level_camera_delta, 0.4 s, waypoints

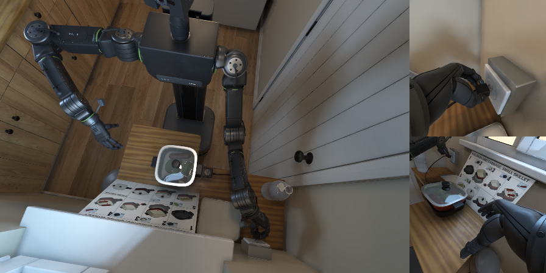R -325 812 250, 40 91 11, 27 0 -96, 81, tips 13 -10 103, 18 89 104, 3 89 105, -10 90 102, -24 88 86. L 263 842 -144, -7 76 -65, -99 4 16, 19, tips 11 -24 104, 23 -56 105, 7 -56 105, -9 -36 47, -18 -35 43. Base. Camera 1007, 6 95 30, 100 -6 0

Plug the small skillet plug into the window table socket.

R500500500501501499500t500500500m500500500l501499500 L496502486498501501483t509459476i494524490m497523488r500500500l500500500 B500500500
